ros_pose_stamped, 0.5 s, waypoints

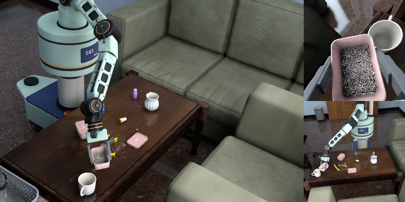R 678 -518 545, 54 -34 -77, -64 -76 -11, 66. Camera 1422 -1424 1696, -41 71 -58, 83 56 9
pose: {position: {x: 0.6783, y: -0.5185, z: 0.5449}, orientation: {x: 0.877, y: -0.341, z: 0.331, w: 0.067}}
gripper: {position: 0.0660}

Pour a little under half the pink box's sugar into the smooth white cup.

pose: {position: {x: 0.6857, y: -0.5359, z: 0.5483}, orientation: {x: 0.870, y: -0.374, z: 0.317, w: 0.050}}
gripper: {position: 0.0570}
